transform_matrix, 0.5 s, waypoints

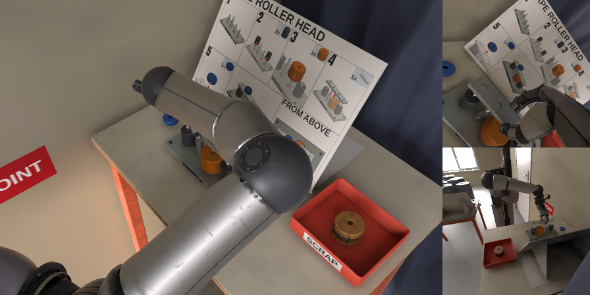R 522 -151 108, 0 1 -100, 84 -54 0, 26, tips 13 20 104, 20 59 105, 6 59 105, -8 36 46. Base. Camera -60 -356 747, 64 19 -75, 28 -96 0
matrix: 0.543 0.840 0.002 0.522 0.840 -0.543 0.006 -0.151 0.006 -0.002 -1.000 0.108; gripper: 0.026; thumb: 0.013 0.020 0.104; index: 0.020 0.059 0.105; middle: 0.006 0.059 0.105; ring: -0.008 0.036 0.046
base: 0.000 0.000 0.000

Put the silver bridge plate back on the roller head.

matrix: 0.543 0.840 -0.002 0.523 0.840 -0.543 0.001 -0.152 0.000 -0.003 -1.000 0.103; gripper: 0.012; thumb: 0.015 0.043 0.097; index: 0.019 0.046 0.102; middle: 0.005 0.047 0.101; ring: -0.008 0.035 0.047
